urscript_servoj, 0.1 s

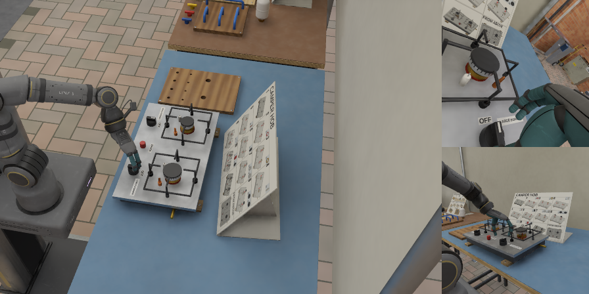R joints 0 -16 33 127 -31 64 95, 357 92 101, 1 1 -100, 64 -76 0, 47, tips 13 9 105, 20 69 105, 5 69 105. Torso joints 462. Base. Camera 750 -765 1229, -9 65 -76, 99 17 3
servoj([0.0047, -0.2846, 0.5706, 2.2116, -0.5452, 1.1193, 1.6601])
rq_move(105)
set_thumb([0.013, 0.009, 0.105])
set_index([0.020, 0.069, 0.105])
set_middle([0.005, 0.069, 0.105])
set_torso([0.462])
set_base([0.000, 0.000, 0.0000])

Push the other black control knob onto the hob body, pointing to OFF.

servoj([-0.0138, -0.3474, 0.5288, 2.1644, -0.5093, 1.1637, 1.5393])
rq_move(93)
set_thumb([0.012, 0.007, 0.105])
set_index([0.020, 0.071, 0.105])
set_middle([0.005, 0.071, 0.105])
